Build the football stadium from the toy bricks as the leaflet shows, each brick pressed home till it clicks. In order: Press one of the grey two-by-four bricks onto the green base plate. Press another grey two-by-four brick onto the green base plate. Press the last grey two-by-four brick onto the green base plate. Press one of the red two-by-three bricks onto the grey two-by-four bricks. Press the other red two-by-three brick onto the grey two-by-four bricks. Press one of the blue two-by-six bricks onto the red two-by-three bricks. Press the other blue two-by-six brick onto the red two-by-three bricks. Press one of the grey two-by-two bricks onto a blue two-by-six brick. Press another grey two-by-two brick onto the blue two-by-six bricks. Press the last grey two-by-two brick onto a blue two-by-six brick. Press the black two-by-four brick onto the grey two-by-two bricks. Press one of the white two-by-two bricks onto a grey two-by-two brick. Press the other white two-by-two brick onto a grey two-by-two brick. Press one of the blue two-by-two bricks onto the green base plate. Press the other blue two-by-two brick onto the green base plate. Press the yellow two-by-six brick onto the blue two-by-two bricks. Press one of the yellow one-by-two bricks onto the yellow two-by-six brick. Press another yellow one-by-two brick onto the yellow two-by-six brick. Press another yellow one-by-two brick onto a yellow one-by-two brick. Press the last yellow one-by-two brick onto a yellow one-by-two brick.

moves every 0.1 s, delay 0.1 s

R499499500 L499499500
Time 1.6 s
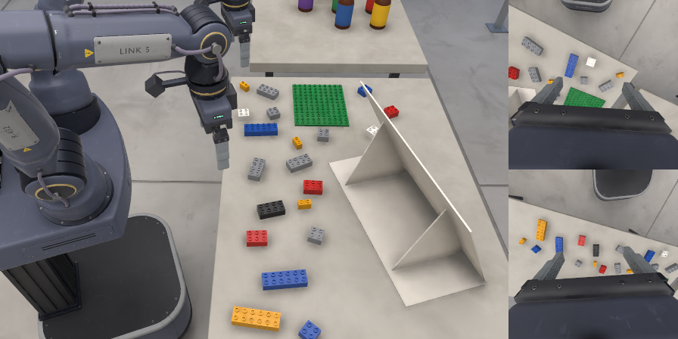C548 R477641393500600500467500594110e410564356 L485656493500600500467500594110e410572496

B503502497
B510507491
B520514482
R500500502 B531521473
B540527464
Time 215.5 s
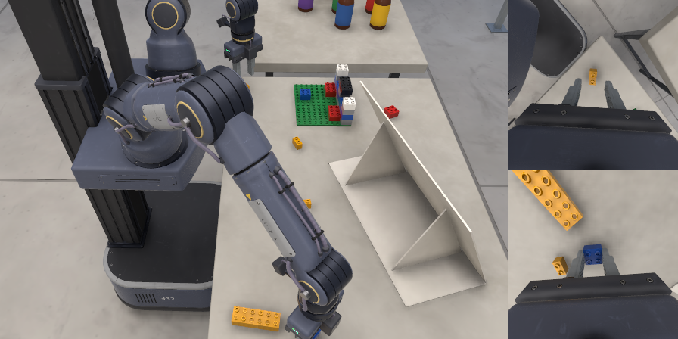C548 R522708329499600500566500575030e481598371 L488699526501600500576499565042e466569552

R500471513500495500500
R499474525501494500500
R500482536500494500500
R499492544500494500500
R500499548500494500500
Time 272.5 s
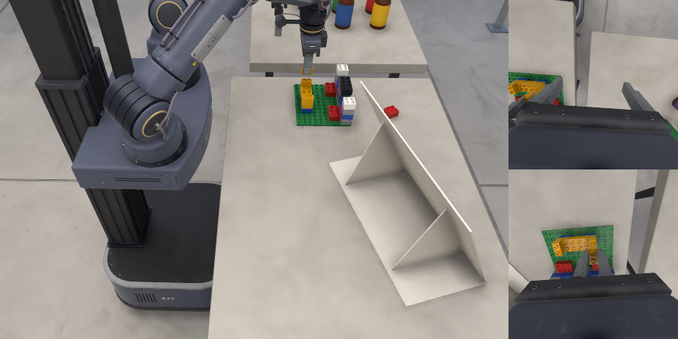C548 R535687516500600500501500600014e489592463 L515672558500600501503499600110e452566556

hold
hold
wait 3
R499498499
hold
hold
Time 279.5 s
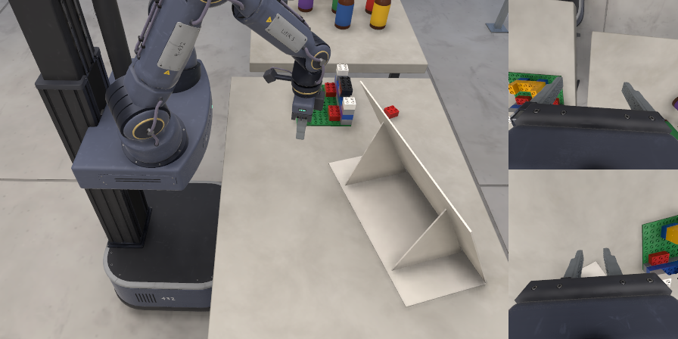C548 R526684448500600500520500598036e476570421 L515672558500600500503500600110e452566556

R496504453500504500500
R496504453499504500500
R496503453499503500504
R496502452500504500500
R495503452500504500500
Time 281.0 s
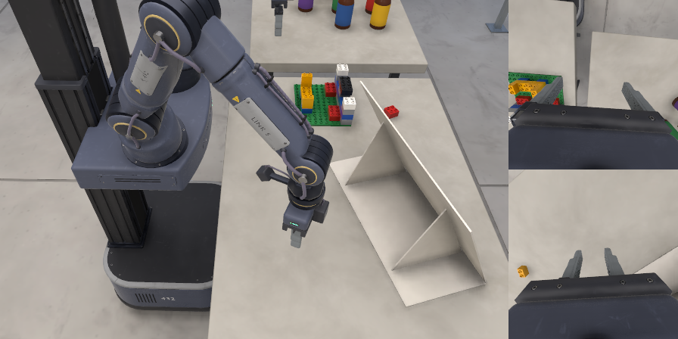C548 R520690373500600500540500591040e469574392 L515672557500600501503499600110e452566556

R496504453500504500500
R496503454500504500500
R496503453499503500500
R496503453499504500500
R496503453500504499500
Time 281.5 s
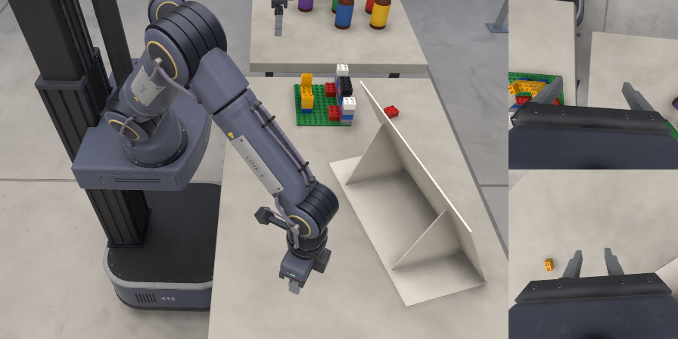C548 R518692346500600500547500588040e471580383 L515672557500600501503499600110e452566556

R496502453500504499500
R496503454499504500500
R496504454499504500505
R497505459500504500500
R497505464500503500500
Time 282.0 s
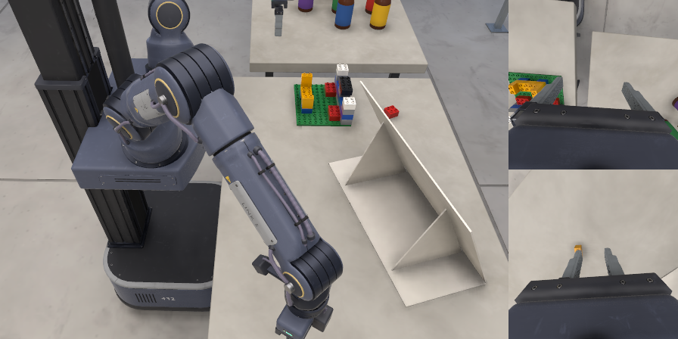C548 R516694324500600500553500585040e474590373 L515672557500600501503499600110e452566556

R498506476
R498507487499501499497
R499505495
hold
R500499500500500500507
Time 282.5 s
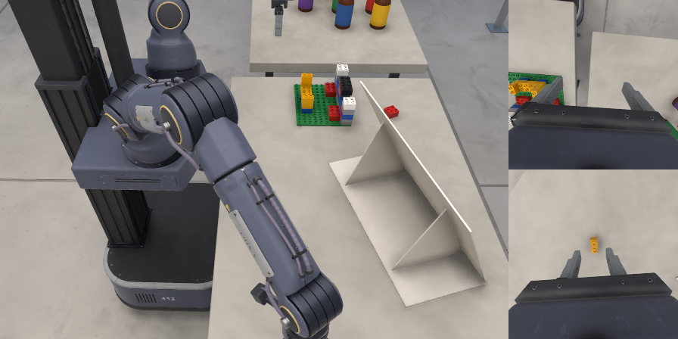C548 R515698313500600500556500583045e476598367 L515672557500600501503499600110e452566556

R499499501
hold
hold
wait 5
R500499502
hold
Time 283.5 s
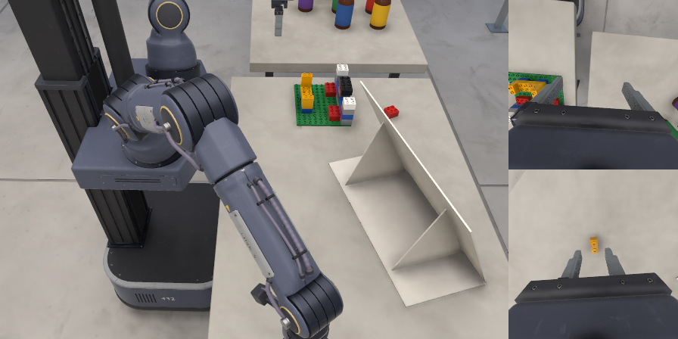C548 R515698313500600500556500583042e476598367 L515672557500600501503499600110e452566556

hold
hold
R499502501
R499506501
R499512501
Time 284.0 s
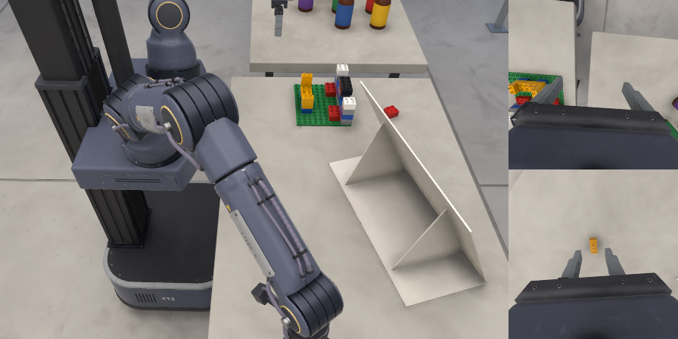C548 R515698313500600500556500583042e476598367 L515672557500600501503499600110e452566556

R499515502500500500492
R498516501
R499516501500500500490
R499512501
R500507501
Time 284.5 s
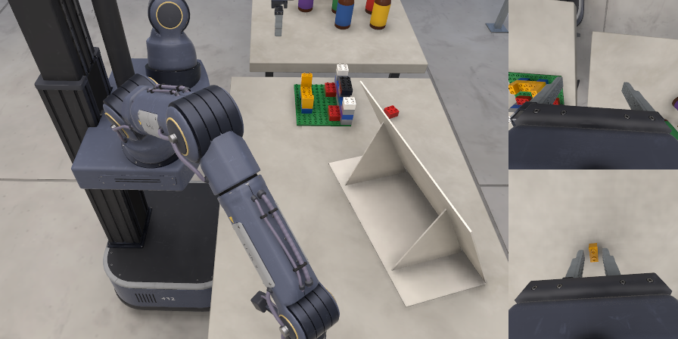C548 R515707313500600500556500583032e477602365 L515672557500600501503499600110e452566556

hold
hold
R499499500500500500468
hold
hold
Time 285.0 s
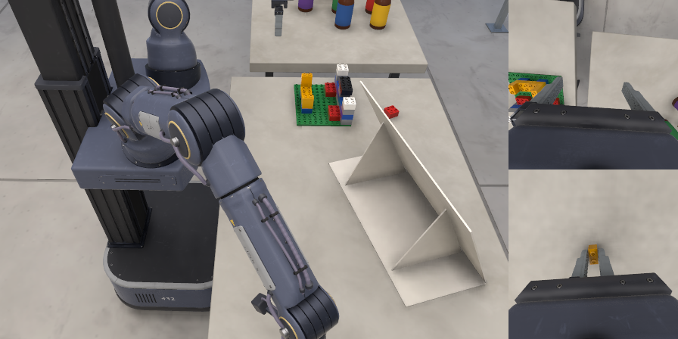C548 R515708313500600500556500583015e478603364 L515672557500600501503499600110e452566556

hold
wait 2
R499488501500499500500
R499476501500498500500
R500464502499497500500
R500460507500497500500
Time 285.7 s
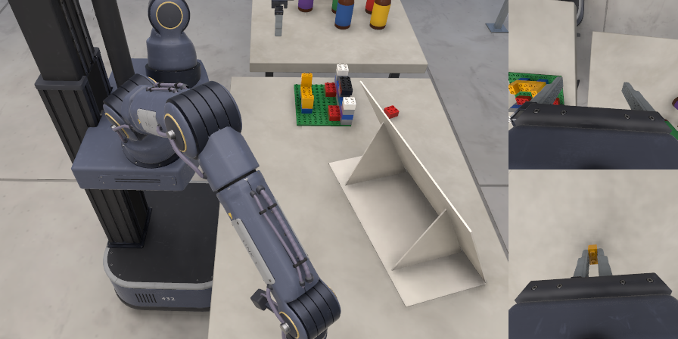C548 R515702313500600500554500584014e477600365 L515672557500600501503499600110e452566556

R501466521500496500500
R501480535500496500500
R502490543500496500500
R502494546500496500500
R503496548500496500500
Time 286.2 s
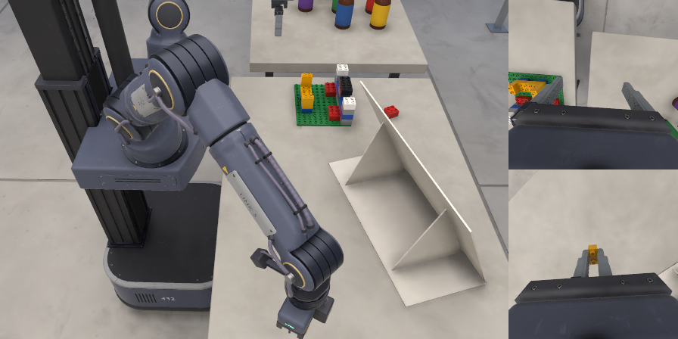C548 R516690328500600499548500588014e472587374 L515672557500600501503499600110e452566556

R503497547501497500500
R503497547501497500500
R503497547500496500500
R502497546500496500500
R502498548501496500500
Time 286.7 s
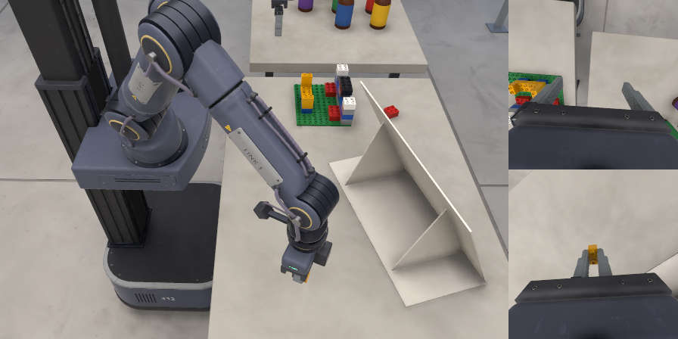C548 R518688350500600499543500590014e469578384 L515672557500600501503499600110e452566556

R503498547500496500500
R503498548500496500500
R503498547500497500500
R502498547501497500500
R503497547501496500500
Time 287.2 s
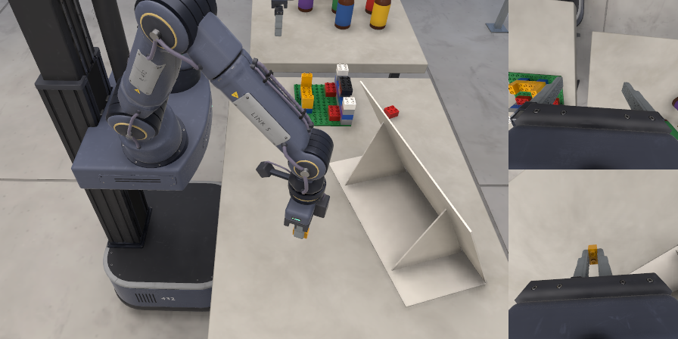C548 R520688377500600499536501593014e468573392 L515672557500600501503499600110e452566556

R503497547500496500500
R502497547500496500500
R502497546500497500500
R502497548501496500500
R503497548501496500500
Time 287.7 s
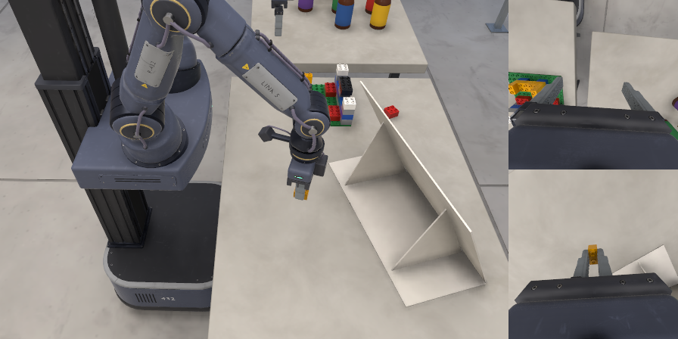C548 R522686402500600499530501595014e469570400 L515672558500600501503499600110e452566556

R502497547500496500500
R502498546500497500500
R503498546500496500500
R503498546501496500500
R503497546501496500500
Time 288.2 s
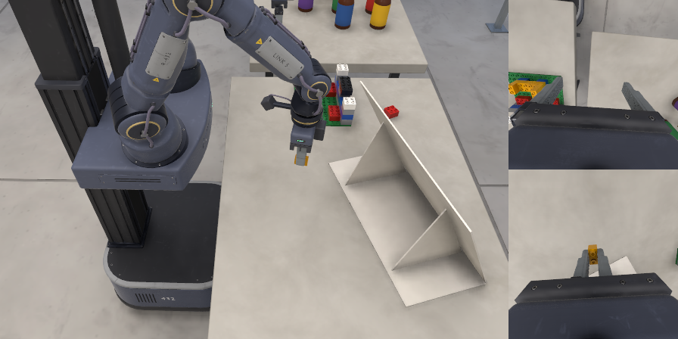C548 R524685427500600499523501597014e472570410 L515672558500600501503499600110e452566556

R504497546500497500500
R504496546500497500500
R503497546501496500500
R504497545501496500500
R505498545500496499500
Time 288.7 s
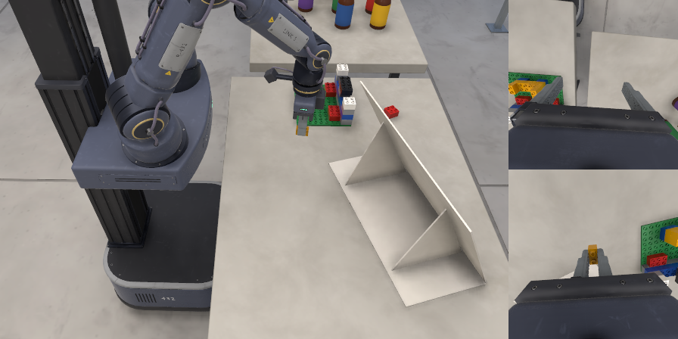C548 R526684451500600500517500599014e477571421 L515672558500600501503499600110e452566556

R506498545500496499500
R507499546501496500500
R508499545501497500500
R509499546500497500500
R508498545500496500500
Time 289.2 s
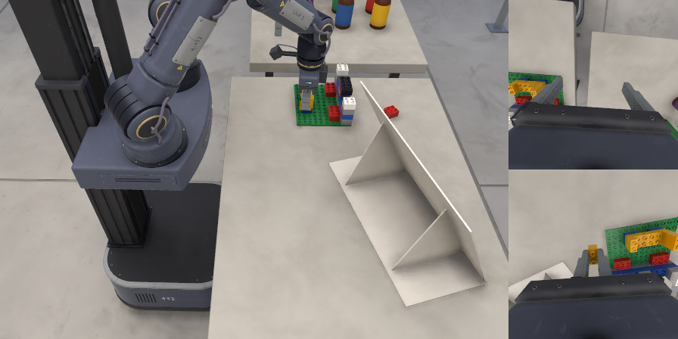C548 R530684473500600500511500599014e483575435 L515672558500600501503499600110e452566556

R508499544500496500500
R507502538501496499500
R505507531501496499500
R503511518
R501513506500498500500
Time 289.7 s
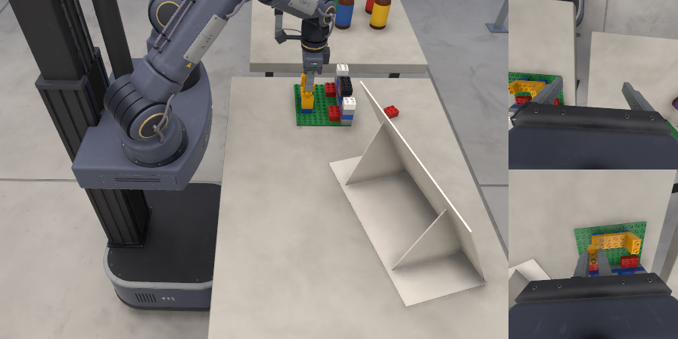C548 R534685494500600500504500600014e487583449 L515672558500600501503499600110e452566556

R500508500
R499503499
hold
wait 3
R499499498
hold
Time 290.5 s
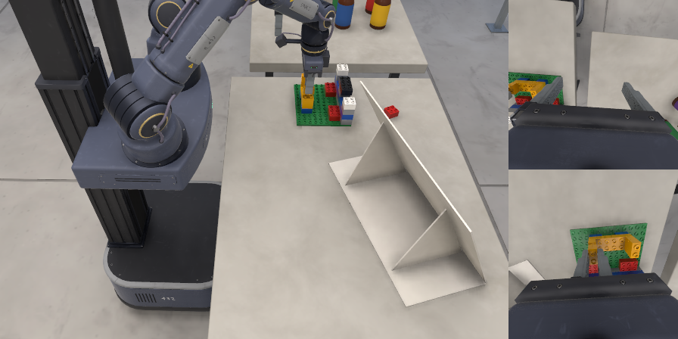C548 R535689496500600500502500600014e489585451 L515672558500600500503500600110e452566556

hold
R500500498
hold
R499499499
R499500500
R499501499
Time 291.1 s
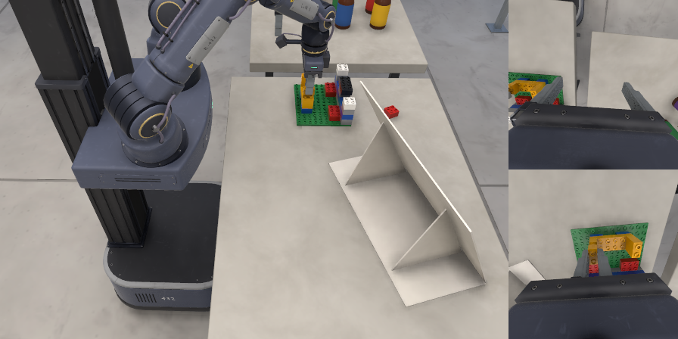C548 R535689495500600500502500600014e489585450 L515672558500600500503499600110e452566556

R500502499501500500500
R500502499
R499503500
R499503500
R499502499e503502498
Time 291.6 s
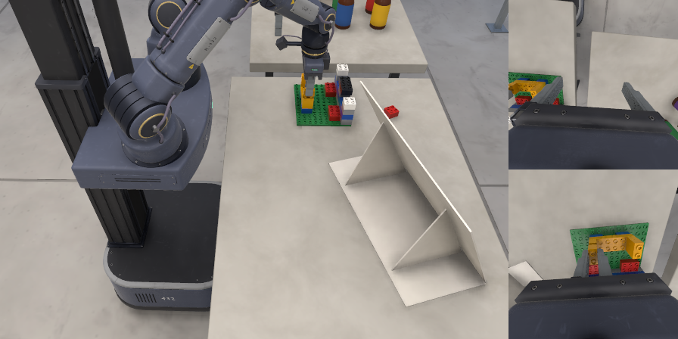C548 R535690495500600500502500600014e490586450 L515672558500600500503499600110e452566556

R499501499
R499501499
R499501499
R499501499
hold
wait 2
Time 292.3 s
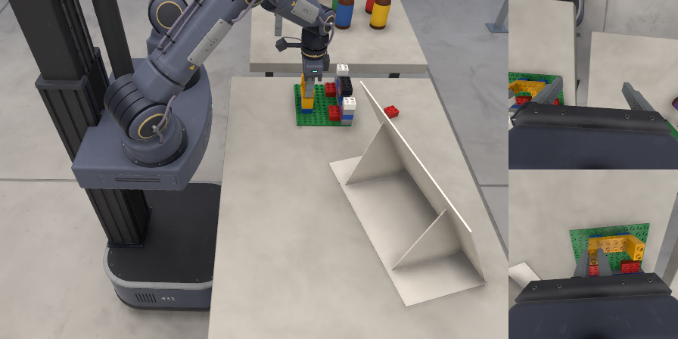C548 R535691495500600500502500600014e491586450 L515672558500600500503499600110e452566556

R499501499
R499502499
R499503499
R500503499
R500504499
hold
R499504499
hold
R499506499
hold
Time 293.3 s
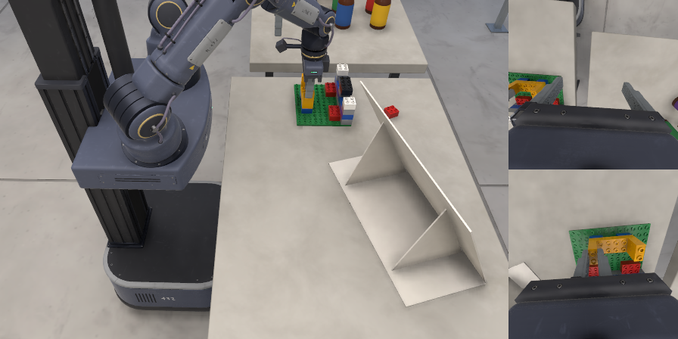C548 R535692495500600500502500600014e491587450 L515672558500600501503499600110e452566556

R499507499
R499508499
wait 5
R499506499
R499504499
R499502499
R499500499500500500515
hold
hold
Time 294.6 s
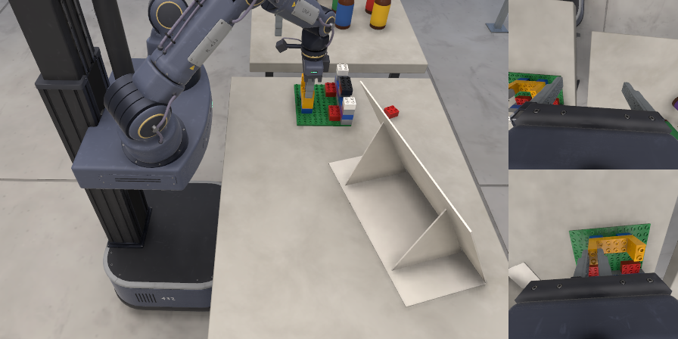C548 R535692495499600500502500600014e491587450 L515672558500600500503500600110e452566556

hold
hold
hold
R499497499
R499489499
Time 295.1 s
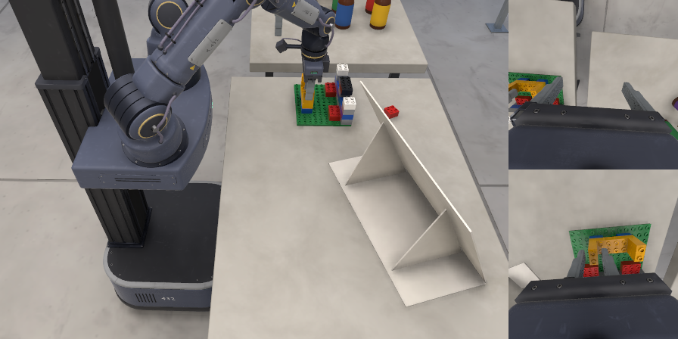C548 R535692495499600500502500600029e491587450 L515672558500600500503499600110e452566556

R499479500500500499507
R498468500
R497459500500500500531
R495456500
R493456500500501500533
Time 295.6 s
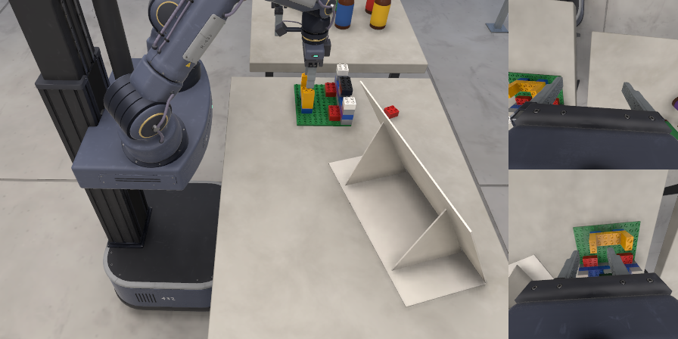C548 R534677496500600500502500600058e486582447 L515672558500600500503500600110e452566556

R492457501
R493457501500500500527
R493462501
R494466501500500500512
R495475500500501500500
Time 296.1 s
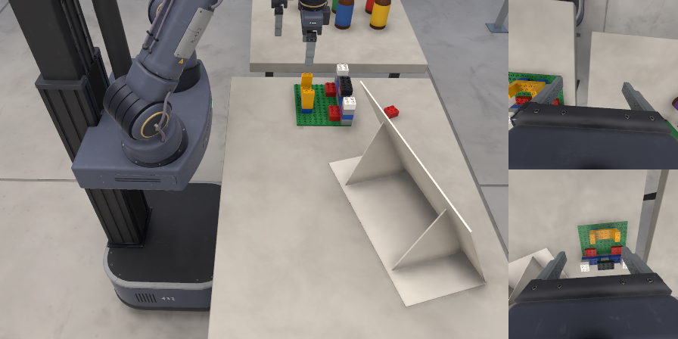C548 R531656496500600500502500600108e479574443 L515672558500600500503500600110e452566556

R496482500
R498491500
R499496500
hold
hold
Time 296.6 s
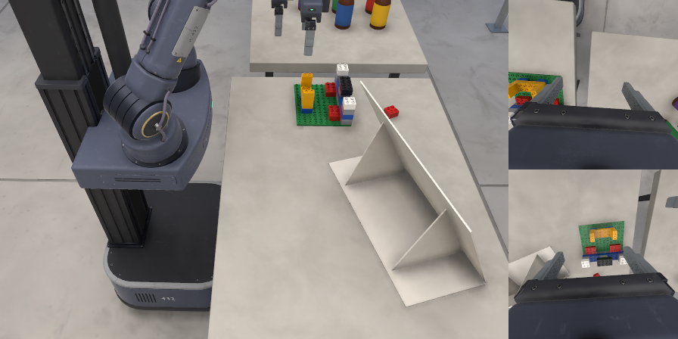C548 R530650497500600500503500600110e476573442 L515672558500600500503499600110e452566556

hold
hold
hold
hold
hold
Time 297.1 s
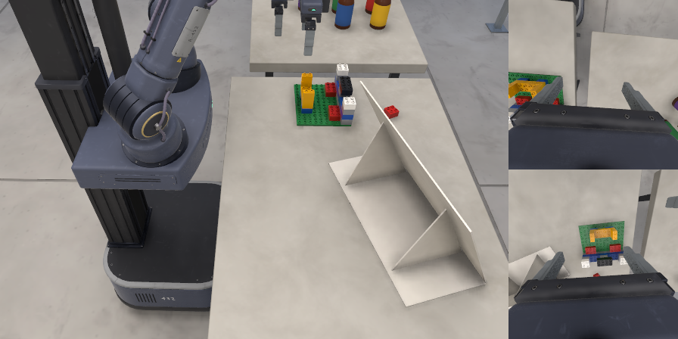C548 R530650497500600500503500600110e477573442 L515672558500600500503499600110e452566556

hold
hold
hold
hold
hold
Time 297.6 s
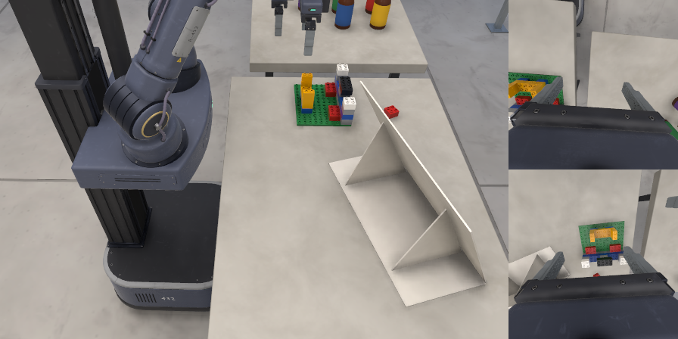C548 R530650497500600500503500600110e477573442 L515672558500600500503499600110e452566556

done
